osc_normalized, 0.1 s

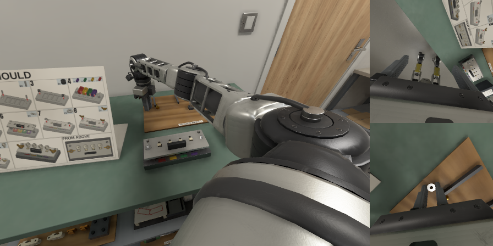R 584 -432 22, 0 0 -100, 34 -94 0, 20. L 435 41 304, 0 0 -100, 0 -100 0, 110. Base. Head -53 40. Camera 91 -68 406, 46 -62 -64, -80 -60 0

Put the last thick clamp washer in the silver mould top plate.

[-0.030, 0.003, 0.085, 0.000, 0.000, 0.000, 0.82, 0.000, 0.000, 0.000, 0.000, 0.000, 0.000, -1.00, 0.000, 0.000, 0.000, 0.000, 0.000]
